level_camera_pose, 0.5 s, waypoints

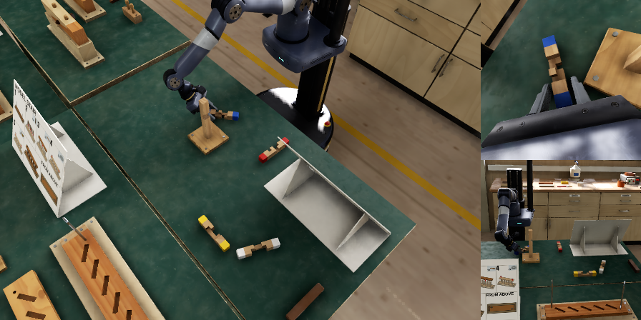R -122 1106 987, 64 77 -10, -15 0 -99, 42. Base. Camera 1902, 0 83 56, 100 0 0
R470776497564577490485500401042 B500500500

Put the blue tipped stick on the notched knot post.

R470777497564576491486500401001
